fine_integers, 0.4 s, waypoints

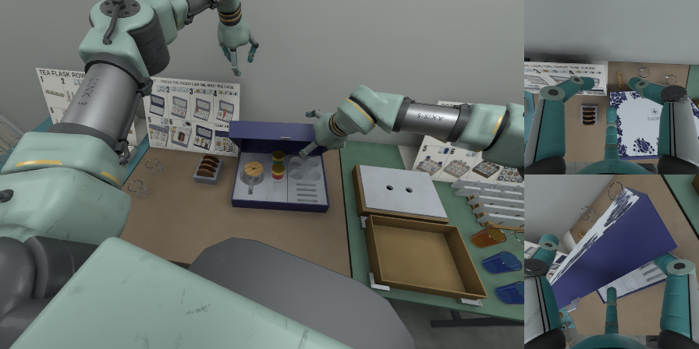R 593 52 248, 43 32 -84, -67 -50 -54, 109, tips 0 -86 144, 44 26 147, -44 26 147. L 736 366 370, 36 9 -93, 68 -71 19, 57, tips 0 37 146, 32 -18 146, -32 -19 146. Base. Head 22 52. Camera 98 29 692, 56 23 -80, 37 -93 0
59322,5156,24773,-23297,11715,-3431,10936,0,-8594,14405,4420,2555,14666,-4414,2566,14685,73576,36599,36974,27974,11672,5709,5717,0,3652,14621,3159,-1849,14626,-3156,-1859,14648,0,0,0,3804,9150

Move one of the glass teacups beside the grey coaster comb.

55863,4122,22342,-23308,9692,-3258,11153,0,-9066,14243,4344,2543,14665,-4376,2557,14683,73578,36639,36963,27979,11676,5715,5730,0,3604,14616,3135,-1819,14617,-3168,-1857,14642,-6,6,1,3822,9144
